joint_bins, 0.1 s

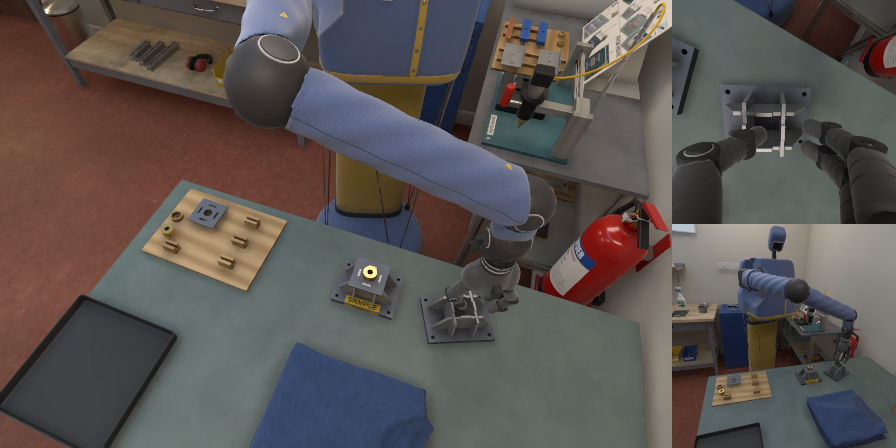R joints 93 2 -112 89 -63 3 84, 714 195 95, 0 8 -100, -6 100 8, 43, tips 0 -33 176, 15 32 178, -15 32 178. Torso joints 834. Camera 1109 -110 941, -58 -2 -81, -4 100 0

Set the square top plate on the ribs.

130 133 129 136 125 127 132 149 128 121 128 128 135 128 128 134 128 128
